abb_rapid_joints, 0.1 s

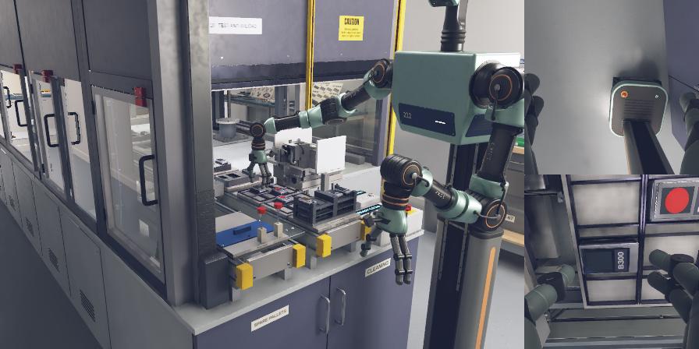R joints 6 59 55 60 -78 -136, 374 -690 208, 0 0 -100, -26 96 0, 70, tips 0 -44 146, 12 43 147, -12 43 147. L joints 2 -2 120 -3 -114 89, 431 231 275, 13 1 -99, 2 -100 0, 126, tips 0 75 145, 12 -74 147, -12 -74 147. Torso joints 897. Base. Camera 1089 1022 798, -38 -88 -29, -92 39 0
T_ROB_R: MoveAbsJ [6.3,58.7,54.7,60.2,-77.6,-135.6], vmax, fine, tool0;
T_ROB_R: g_MoveTo 69.6;
T_ROB_R: Set_thumb [0.0,-44.2,145.6];
T_ROB_R: Set_index [11.5,42.6,146.8];
T_ROB_R: Set_middle [-11.5,42.6,146.8];
T_ROB_L: MoveAbsJ [2.3,-2.3,119.7,-2.8,-114.4,89.5], vmax, fine, tool0;
T_ROB_L: g_MoveTo 126.1;
T_ROB_L: Set_thumb [0.0,75.1,145.4];
T_ROB_L: Set_index [11.5,-74.1,146.5];
T_ROB_L: Set_middle [-11.5,-74.1,146.5];
Set_torso [897.1];
Set_base [0.0,0.0,0.0];

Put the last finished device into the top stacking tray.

T_ROB_R: MoveAbsJ [6.5,58.7,54.6,60.0,-77.6,-135.7], vmax, fine, tool0;
T_ROB_R: g_MoveTo 69.9;
T_ROB_R: Set_thumb [0.0,-43.6,145.6];
T_ROB_R: Set_index [11.5,42.1,147.0];
T_ROB_R: Set_middle [-11.5,42.1,147.0];
T_ROB_L: MoveAbsJ [2.3,-2.2,119.6,-2.8,-114.4,89.5], vmax, fine, tool0;
